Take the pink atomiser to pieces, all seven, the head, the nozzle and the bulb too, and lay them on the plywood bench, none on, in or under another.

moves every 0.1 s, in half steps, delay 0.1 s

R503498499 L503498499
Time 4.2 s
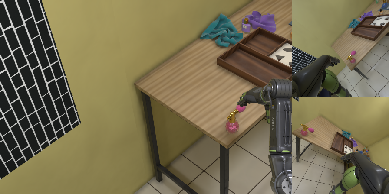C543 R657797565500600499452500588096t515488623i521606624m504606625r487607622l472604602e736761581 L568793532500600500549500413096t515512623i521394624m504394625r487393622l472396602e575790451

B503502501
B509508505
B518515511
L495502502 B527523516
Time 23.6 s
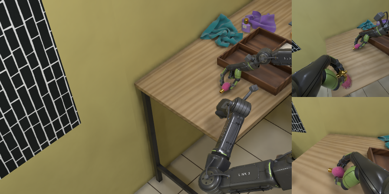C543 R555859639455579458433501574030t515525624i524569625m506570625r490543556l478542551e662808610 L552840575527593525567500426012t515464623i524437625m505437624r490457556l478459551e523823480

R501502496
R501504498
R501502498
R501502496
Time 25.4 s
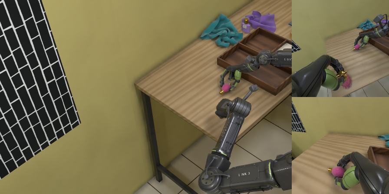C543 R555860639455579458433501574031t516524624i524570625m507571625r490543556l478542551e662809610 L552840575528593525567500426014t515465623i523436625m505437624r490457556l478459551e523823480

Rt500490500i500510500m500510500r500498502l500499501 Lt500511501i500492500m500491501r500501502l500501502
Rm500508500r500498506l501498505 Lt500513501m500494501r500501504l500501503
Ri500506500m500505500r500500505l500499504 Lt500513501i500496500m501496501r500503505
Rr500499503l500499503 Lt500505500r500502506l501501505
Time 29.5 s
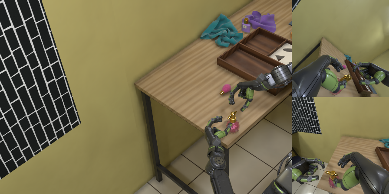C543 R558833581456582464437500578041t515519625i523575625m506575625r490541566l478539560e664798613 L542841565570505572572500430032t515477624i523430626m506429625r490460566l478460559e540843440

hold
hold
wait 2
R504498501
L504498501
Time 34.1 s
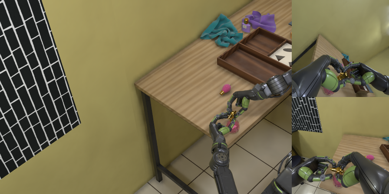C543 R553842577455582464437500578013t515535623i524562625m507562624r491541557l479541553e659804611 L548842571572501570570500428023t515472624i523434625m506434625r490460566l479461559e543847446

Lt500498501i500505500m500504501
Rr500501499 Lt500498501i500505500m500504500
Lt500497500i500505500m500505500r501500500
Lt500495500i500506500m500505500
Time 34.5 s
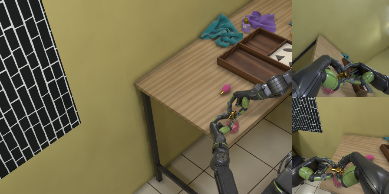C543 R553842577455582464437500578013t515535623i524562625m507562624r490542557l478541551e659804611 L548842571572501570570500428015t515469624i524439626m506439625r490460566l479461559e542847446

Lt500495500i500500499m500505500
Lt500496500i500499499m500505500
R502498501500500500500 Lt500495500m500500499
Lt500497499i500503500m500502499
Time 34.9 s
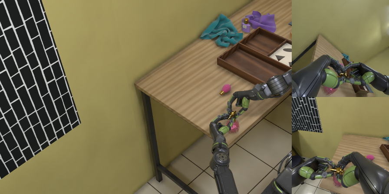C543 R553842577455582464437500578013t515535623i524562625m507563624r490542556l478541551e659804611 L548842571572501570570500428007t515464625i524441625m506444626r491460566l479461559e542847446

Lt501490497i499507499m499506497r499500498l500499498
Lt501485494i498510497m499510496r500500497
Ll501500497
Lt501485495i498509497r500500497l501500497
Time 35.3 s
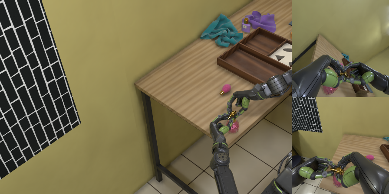C543 R553842577455582464437500578013t515535623i524562625m507563624r490542556l478541551e659804611 L548842571572501570570500428003t515462624i524442626m506446625r490460564l479461558e542847446

Lr500500497
Ll500500498
Li498510497r500500497l500500498
hold
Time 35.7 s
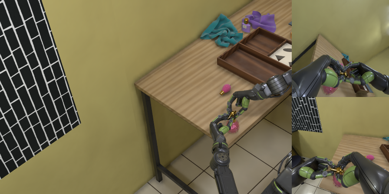C543 R553842577455582464437500578013t515535623i524562625m507563624r490542556l478541551e659804611 L548842571572501570570500428001t515461624i524442626m506447625r490460561l479461555e542847446

Rt504528487m498484492r500501499 Li498510496r500499497l500499498
hold
L501498498
R503498499 L499498497t502487495r499499498l500499499
hold
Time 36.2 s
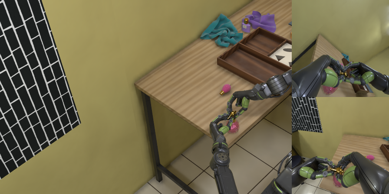C543 R553841577455582464437500578013t515535623i524562625m505562624r490543556l478541551e659804611 L548842571572501570570500428001t515461624i524443625m506447625r491459558l479460552e542847446

L498496495t502484494i497511496l500499499
Lt502482493i497512496m500507497r500498499l500499499
L498496495t502480492i497513495m500508496
L498498495
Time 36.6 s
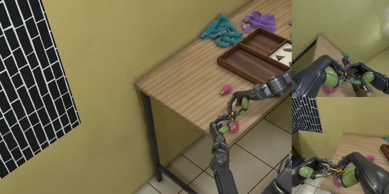C543 R553841577455582464437500578013t515535623i524562625m505562624r490543556l478541551e659804611 L548842571572501570570500428001t515460624i524442626m506447625r490458556l478458551e543847445

L496498494i497515494m500510495
hold
L495496496
hold
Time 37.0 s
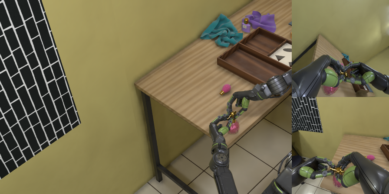C543 R553841576455582464437500578013t516534623i524562625m505562624r490543556l478541551e658804611 L548842570572502569569500428000t516460624i526443626m507447625r490457556l478458551e543847445

L496496494
L494496493
hold
L494496493
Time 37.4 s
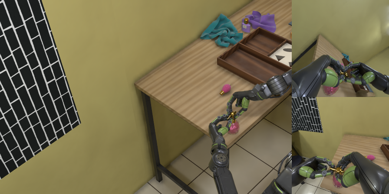C543 R553841576455582464437500577013t516534623i524562625m505562624r490543556l478541551e658804611 L547842570572502569569500428000t516460624i526443626m507447625r490457556l478458551e543847445

hold
hold
Lt502483493m499507496
Rt501521492i498488496m501488494l500501500 Lt502486495i496512495m499504498
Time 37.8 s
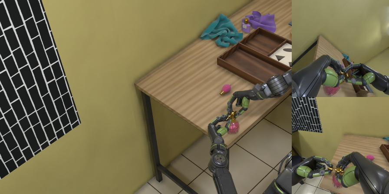C543 R553841577455582464437500578012t516535623i524562625m505562624r490543556l478541551e659804611 L546842569572501570570500428000t516460624i526443626m507448625r490457556l478458551e543847444

Rt501518493i498489496m501489495
hold
L501496498499502502500
L497496497497502503500
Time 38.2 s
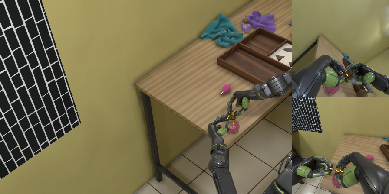C543 R554841577455582464437500578013t516534623i524562625m507562624r490543555l478542550e659804611 L546842569572502570570500428000t516461624i525443626m506448625r490457556l478458551e543847444

L493496495497504503500
L490496494496506505500
L485494494493506508500
L483492493491508512500
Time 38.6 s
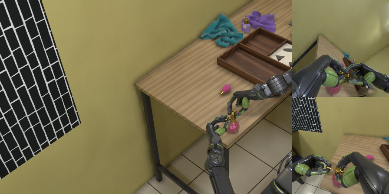C543 R554841577455582464437500578013t516534623i524562625m507562624r490543555l478542550e659804611 L544842568574506567567500426000t516461624i525443626m506448625r490457556l478458551e541845444

L480492492489512513500
L476494495488514515500
L480496507491516518500
L483498521493516523500i496513495m500503499
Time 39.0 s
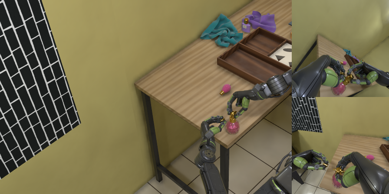C543 R553841577455582464437500578013t516534623i524562625m507562624r490543555l478542550e659804611 L540841567579519559560500420000t516461624i525443626m506448625r490457556l478458551e534839445

L485500528492518525500
L486500531492520525500t502485494i496514494
L486500531492520527500t502483493i496515494m500504498
Rt500519493 L485502528492520527500t503480492i496516493m500505498
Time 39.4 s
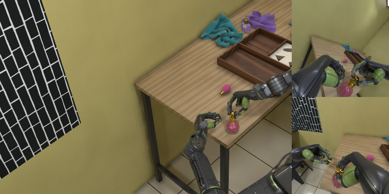C543 R553841577455582464437500578013t516534623i524562625m507562624r490543555l478542550e659804611 L536842573581537546547506412000t516461624i524443626m506449625r490457556l478458551e529836455

L485502528494520528500i496517493
L486502531494520528500t502480491
L488500532492520527500m500503498
L488500532492520527500
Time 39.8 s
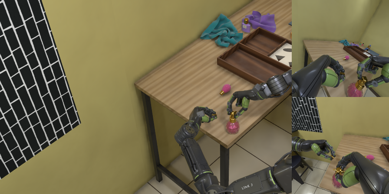C543 R553841577455582464437500578013t516534623i524562625m507562624r490543555l478542550e659804611 L532844579578555530531509405000t516460624i523442626m506451624r490457556l478458551e525831468

L486500531492520525500i497518492m500501499
L485500528492520525500
L485500528494520528500
L485500528494520528500
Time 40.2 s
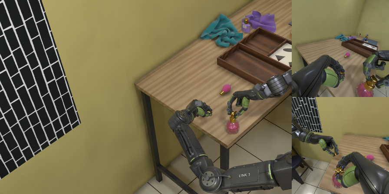C543 R553841577455582464437500578013t516534623i524562625m507562624r490543555l478542550e659804611 L528845585569571515514507401000t516459623i523441626m506451623r490457556l478458551e524824482

L487500529494520528500
L487502529492520527500t502482493m500500501
L487502529492520527500
L488502530494520528500
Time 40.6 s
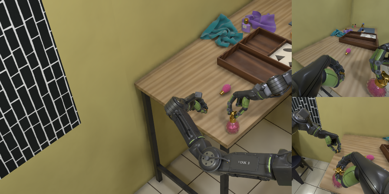C543 R554841577455582464437500578013t516534623i524562625m507562624r490543555l478542550e659804611 L524847591555583501497503400000t516459623i523441626m506452623r490457556l478458551e525815497

L498508532499518530500t501481492i498520491m500498501
L508514533504516529500
L514518536507514531500
L515518534507512531500t503489495i497503499m499508495
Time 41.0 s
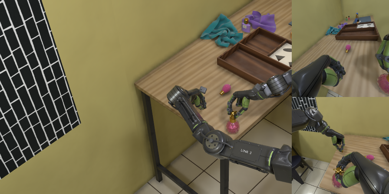C543 R554841577455582464437500578013t516534623i524562625m507562624r490543555l478542550e659804611 L523850598535593494484500401000t514452621i525453622m506448625r490457556l478458551e530807509

L514518531508512529500t503488494m499510494
Rt499519493i498490497 L514518531507512526500t503488495
L508510518504508517500i498504498
Li498505498
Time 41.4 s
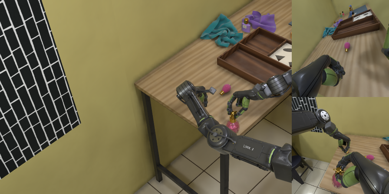C543 R554841577455582464437500578013t516534623i524562625m507562624r490543555l478542550e659804611 L525855606515599497474501403000t514451621i523450623m504449624r490457556l478458551e534807514

Lm501509495
Lt503490495i498504498
R501498498t500521492i498489496m499488494 Lt502499499i500501500m500504498r500499498l500499498
L500496494t500506501i501497501m499501500l500500499
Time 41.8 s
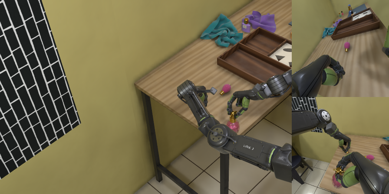C543 R554841577455582464437500578013t515534623i524562625m507562624r490543555l478542550e659804611 L525855606514599497474501403000t514451621i523449624m506448625r490457556l478458551e535807515

Rt500522492i498488496 L500494489500496496500t500507501i501497501m499500500r500500499
L499494487498494493500t500510502i501495502m500496501r500502504l501503503
Rt500523491m499487494 L496492481498494493500t500513503i501493502m500492501r500503509l501503509
Rt501524491 L498490478499492491500t499511502i501494501m500492501r500502507
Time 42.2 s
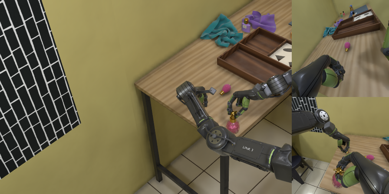C543 R554841577455582464437500578013t515534623i524562625m506562624r490543555l478542550e659804611 L524854604518598497477501403000t515458622i525445625m505447625r490458557l478459551e533808513

Rt501525490i498487495m499486493 L496488471501490487500t500509501i500493500m501492500
Rt501526489m500486493 L495488468499488485500t500504501i500496500m501496500r500500502
L492486465498486484500t500507501i499494500m501494500r500500502l500500502
L492486460496484481500t500503501i499497500m500497500
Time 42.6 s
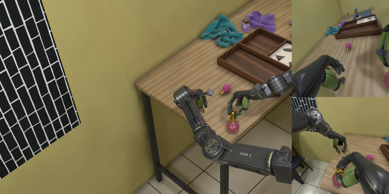C543 R554841577455582464437500578013t515534623i524561625m506562624r490543555l478542550e659804611 L523852598527596498485502401015t514468624i525438626m506438626r490459563l478461558e529811506

Rt501527489i497486495m499485493 L491486458497482480500t501508500i499493500m500493500r500500502
Rt502528487m499484492 L491484458497482480500t501501500i499499499m500499499
L491486458496484481500t501508500i500492499m500492499
Rt502528488 L493486458499484480500t500502500i500498500m500498500r500501501
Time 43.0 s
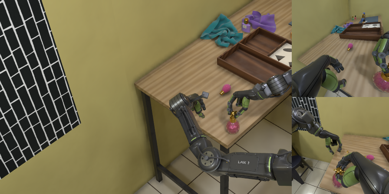C543 R554841577455582464437500578013t515534623i524561625m506562624r490543555l478542550e659804611 L522849589541591501499501400026t515474624i524433625m506433625r490459565l478461560e524814496

Ri497485494 L502490462501482481500t500509500i500490500m500491500
L511494466500482483500t500502500i500498500m500498500r500500501
L519498469502482484500t500510500i500491500m500491500
L522502472505480483500t500502500i500499500m500498500
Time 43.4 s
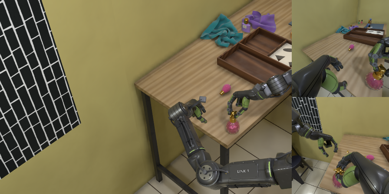C543 R554841577455582464437500578013t515534623i523562625m506562624r490543555l478542550e659804611 L523847582552585507512501401039t515480624i524426625m506426625r490460566l478461560e521818485

L524504471505480483500t500510500i500490500m500490500e497520443
L524504471506480485500t500502500i500499500m500499500
L524504471506480485500t500510500i500490500m500490500
L524502473504480484500t500502500i500499500m500499500
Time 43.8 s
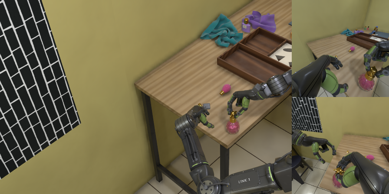C543 R554841577455582464437500578013t515534623i523562625m506562624r490543555l478542550e659804611 L528848576560578520528502404053t515487624i524419625m506419625r490460566l478461560e521823472

L524502473505480483500t500510500i500490500m500490500
L524502473507480483500t500502500i500498500m500499500
L526502472506480485500t500510500i500490500m500490500
L526500472504480484500t500502500i500498500m500498500
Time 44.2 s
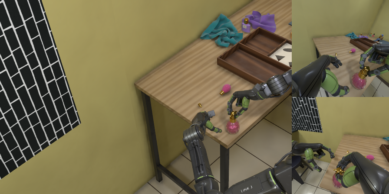C543 R554841577455582464437500578013t515534623i523562625m506562624r490543555l478542550e659804611 L533848571565569533543502410067t515494624i524412626m506412625r490460566l478461560e522826460

L533506483503484486500t500507500i500493500m500492500
L542516497504488491500t500503500i500497500m500497500
L548522508
L547524516i500501500m500501500
